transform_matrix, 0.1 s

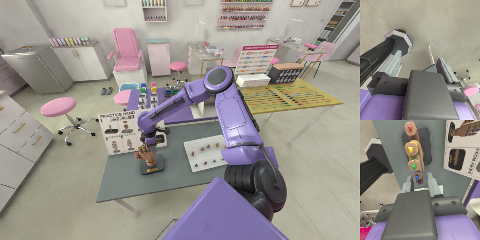R 491 -197 210, 0 0 -100, 87 -49 0, 38. L 299 439 370, 0 0 -100, 99 12 0, 94. Head -42 45. Camera 111 -54 801, 53 -47 -71, -67 -74 0
right matrix: 0.491 0.871 -0.001 0.491 0.871 -0.491 -0.001 -0.197 -0.001 0.000 -1.000 0.210; gripper: 0.038
left matrix: -0.119 0.993 -0.003 0.299 0.993 0.119 -0.002 0.439 -0.002 -0.003 -1.000 0.370; gripper: 0.094
head: -0.733 0.785

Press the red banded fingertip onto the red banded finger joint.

right matrix: 0.491 0.871 0.000 0.491 0.871 -0.491 -0.001 -0.197 -0.001 0.000 -1.000 0.220
left matrix: -0.118 0.993 -0.003 0.298 0.993 0.118 -0.002 0.440 -0.002 -0.003 -1.000 0.370
